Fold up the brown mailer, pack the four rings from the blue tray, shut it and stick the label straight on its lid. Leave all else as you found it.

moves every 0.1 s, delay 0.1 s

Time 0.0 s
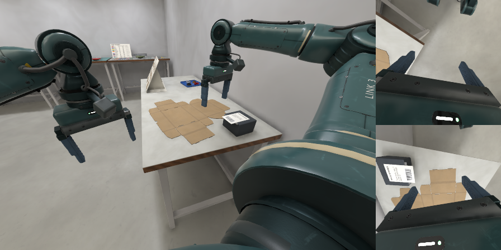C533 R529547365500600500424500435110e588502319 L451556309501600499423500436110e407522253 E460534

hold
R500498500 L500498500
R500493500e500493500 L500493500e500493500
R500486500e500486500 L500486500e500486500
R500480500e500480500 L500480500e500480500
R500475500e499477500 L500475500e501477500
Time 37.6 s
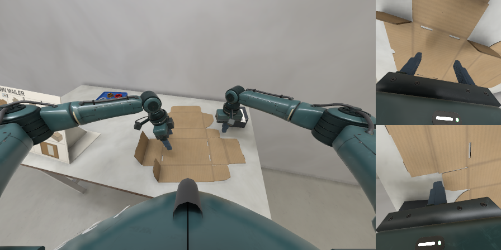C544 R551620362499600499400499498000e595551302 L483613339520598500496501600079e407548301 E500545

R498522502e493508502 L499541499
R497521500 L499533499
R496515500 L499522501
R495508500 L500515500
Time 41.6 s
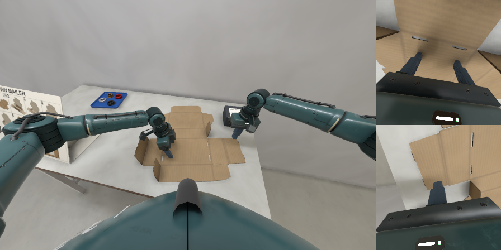C544 R560614345489599500401489498000e613550290 L483628339519598500499500600079e409556301 E500545

R524510484500500491500
R513506491499500495500
R505503498
hold
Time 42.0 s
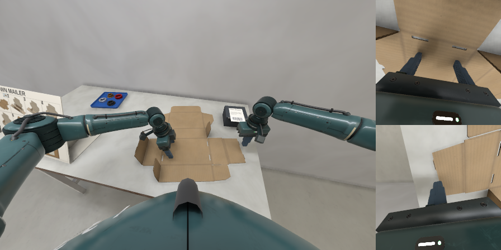C544 R569617338500600500400500498000e619548284 L483628339519598500499500600079e409556301 E500545

hold
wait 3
R500502503
hold
R500502503
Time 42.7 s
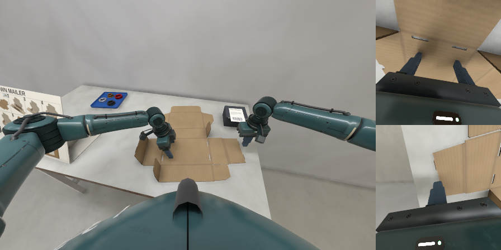C544 R569617338500600500400500498000e619548284 L483628339519598500499500600079e409556301 E500545

R500502502
hold
hold
R503506502
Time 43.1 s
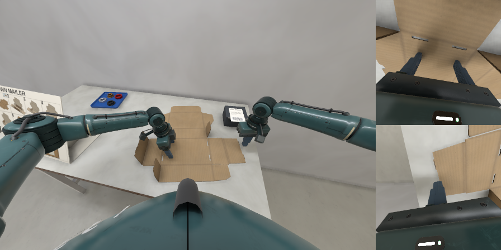C544 R569618339500600500400500498000e619548284 L483628339519598500499500600079e409556301 E500545

R507512502
R510520502
R509526501
R505525502500499500500
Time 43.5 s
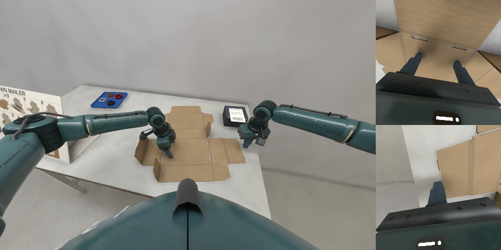C544 R572623339500600500400500498000e619550283 L483628339519598500499500600079e409556301 E500545

R501519501
R497511502
R494506501
R492502501
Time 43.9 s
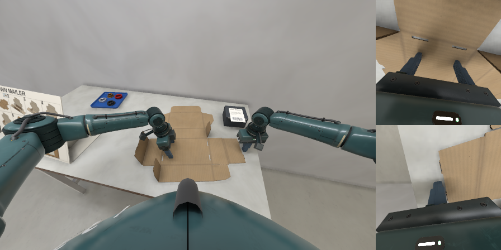C544 R572629339500600500400500498000e618553284 L483628339519598500498500600079e409556302 E500545

R490499501
R493493502
R495487502500500500500
R493483502
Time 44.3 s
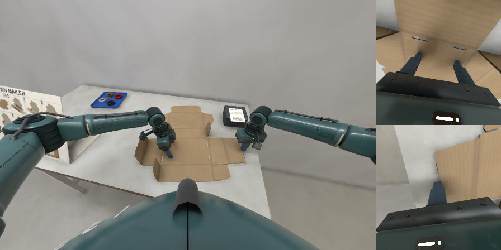C544 R571627339501600500400500498000e617553284 L482628339519598500499500600079e409556301 E500545

R491482502
R488481502500500503500e500491503
R485482502500500504500
R481483502500500505500
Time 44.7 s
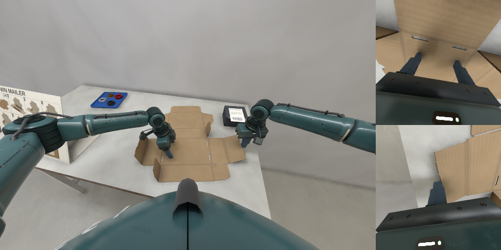C544 R568618339499600500400499498000e618549285 L482628339519598500499500600079e409556302 E500545

R477484502500500505500
R473487502500500506500
R469492501500499507500
R466498501500499507500
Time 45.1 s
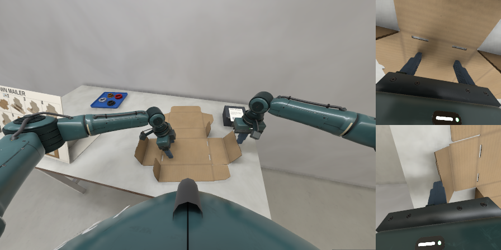C544 R560612339494600500400494498000e617548287 L483628339519598500499500600079e409556302 E500545

R465501501499500507500
R466506501499500506500
R469512501500500505500
R473518501500500503500e487509509
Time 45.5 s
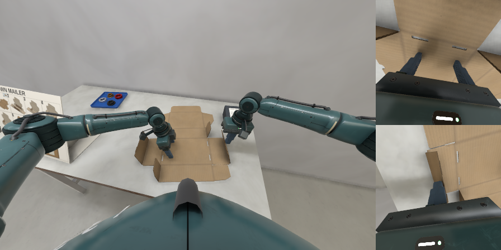C544 R546613339485599500401485497000e612550291 L483628339519598500499500600079e409556302 E500545

R477523501e486509509
R483526501499500501500e488510507
R489526501
R495517502
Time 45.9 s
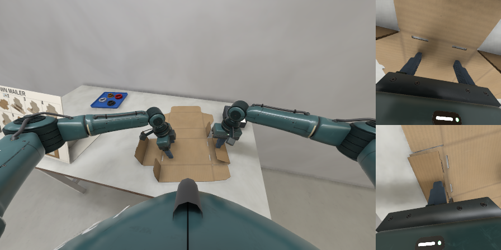C544 R537623338483598499402483498000e606555295 L483628339519598500499500600079e409556302 E500545

R500505502
R508490502
R516479502
R525476502
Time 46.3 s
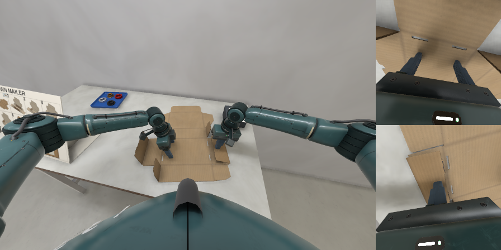C544 R539621338483598500402483498000e606555294 L483628339519598500499500600079e409556301 E500545

R532479502
R536486497
R537493491
R529500478500500497500
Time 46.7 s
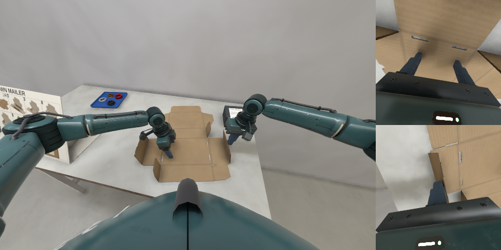C544 R554613336483598500402482498000e617550285 L483628339519598500499500600079e409556301 E500545

R519506465500500494500
R507511458500500491500e512495485
R498514457499500489500
R494513466499500491500
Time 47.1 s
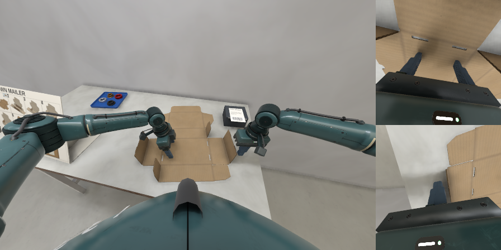C544 R558616320494600500400494498000e623548279 L483628339519598500499500600079e409556302 E500545

R495509478499500494500
R498505490
hold
R500502501500500499500
